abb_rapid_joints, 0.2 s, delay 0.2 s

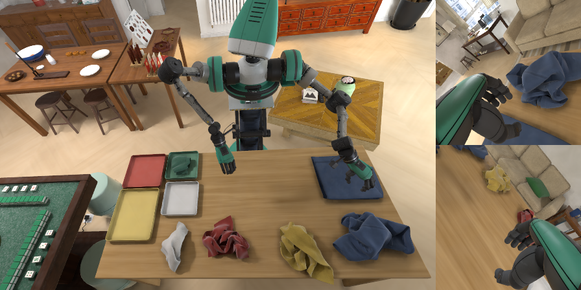R joints -37 141 26 119 69 -22 64, 487 -150 183, 0 0 -100, 91 42 0, 48, tips 15 15 124, 21 78 126, 4 79 125, -12 79 121, -28 80 110. L joints 58 51 -46 85 23 -82 67, 626 418 193, 12 13 -98, -70 -69 -18, 44, tips 15 -17 124, 21 -76 125, 4 -77 125, -12 -76 122, -28 -79 109. Torso joints 281. Base. Camera 1068 -118 1108, -61 -8 -79, -1 100 -9
T_ROB_R: MoveAbsJ [-37.3,141.4,25.5,119.1,69.1,-22.0,63.5], vmax, fine, tool0;
T_ROB_R: g_MoveTo 48.5;
T_ROB_R: Set_thumb [15.1,14.9,124.3];
T_ROB_R: Set_index [20.6,78.0,125.7];
T_ROB_R: Set_middle [3.6,78.7,125.5];
T_ROB_R: Set_ring [-12.3,78.9,121.3];
T_ROB_R: Set_little [-27.7,80.3,109.5];
T_ROB_L: MoveAbsJ [58.3,50.7,-46.3,84.7,22.8,-81.7,66.8], vmax, fine, tool0;
T_ROB_L: g_MoveTo 44.0;
T_ROB_L: Set_thumb [15.0,-17.3,124.1];
T_ROB_L: Set_index [20.9,-76.1,125.2];
T_ROB_L: Set_middle [4.0,-76.6,124.8];
T_ROB_L: Set_ring [-12.5,-76.5,121.9];
T_ROB_L: Set_little [-28.0,-78.6,109.4];
Set_torso [281.2];
Set_base [0.0,0.0,0.0];

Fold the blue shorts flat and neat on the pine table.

T_ROB_R: MoveAbsJ [-37.3,141.4,25.5,119.1,69.2,-22.0,63.4], vmax, fine, tool0;
T_ROB_R: g_MoveTo 47.8;
T_ROB_R: Set_thumb [15.3,14.4,124.4];
T_ROB_R: Set_middle [3.6,78.8,125.5];
T_ROB_R: Set_ring [-12.5,79.6,121.3];
T_ROB_R: Set_little [-27.6,80.5,109.5];
T_ROB_L: MoveAbsJ [57.3,50.7,-46.6,84.0,21.7,-78.5,66.6], vmax, fine, tool0;
T_ROB_L: g_MoveTo 50.0;
T_ROB_L: Set_thumb [15.0,-14.3,124.1];
T_ROB_L: Set_index [20.9,-79.1,125.2];
T_ROB_L: Set_middle [4.0,-79.5,124.8];
T_ROB_L: Set_ring [-12.5,-79.4,122.0];
T_ROB_L: Set_little [-27.0,-81.6,109.4];
Set_base [0.0,-0.1,0.0];
